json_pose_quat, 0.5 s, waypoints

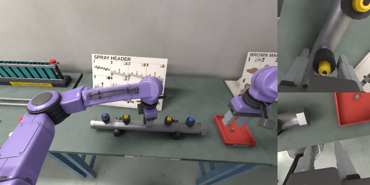R 417 -336 192, 0 0 -100, 0 -100 0, 40. L 455 -9 104, 0 0 -100, 96 27 0, 54. Base. Head 5 46. Camera 130 6 626, 69 6 -72, 8 -100 0
{"right": {"position": [0.417, -0.336, 0.192], "rotation": [0.001, -1.000, -0.002, 0.000], "gripper": 0.040}, "left": {"position": [0.455, -0.009, 0.104], "rotation": [0.000, -0.605, -0.797, -0.002], "gripper": 0.054}, "base": [0.000, 0.000, 0.000], "head": [0.079, 0.804]}

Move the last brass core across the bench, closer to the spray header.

{"right": {"rotation": [0.001, -1.000, 0.001, 0.000], "gripper": 0.039}, "left": {"position": [0.455, -0.009, 0.155], "rotation": [0.000, -0.602, -0.798, -0.001]}}
